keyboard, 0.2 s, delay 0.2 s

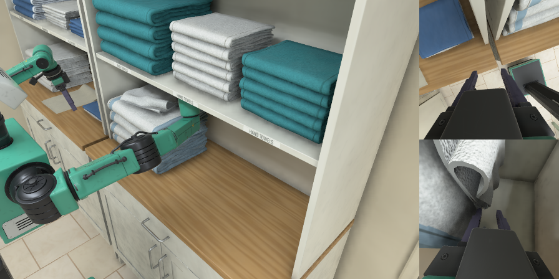R -93 565 1191, -11 29 95, -7 -96 28, 33. L -573 626 1222, 23 97 12, 48 -1 -88, 55. Camera 810, 0 55 84, 100 0 0

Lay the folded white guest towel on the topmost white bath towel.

R> d4 s10 j2
